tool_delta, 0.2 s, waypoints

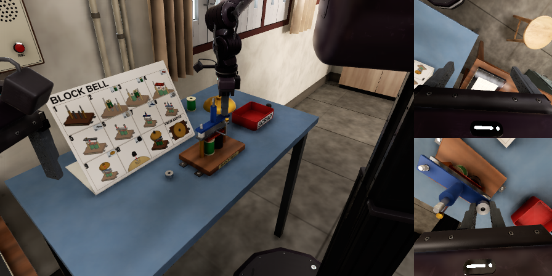R 58 409 785, 0 100 0, -1 0 100, 24. L -219 225 205, 0 100 0, -29 0 -96, 110. Base. Camera 1382, 0 56 83, 100 0 0

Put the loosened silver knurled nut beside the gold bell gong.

R500501501500500444491 L500500500500500500500 B500500500
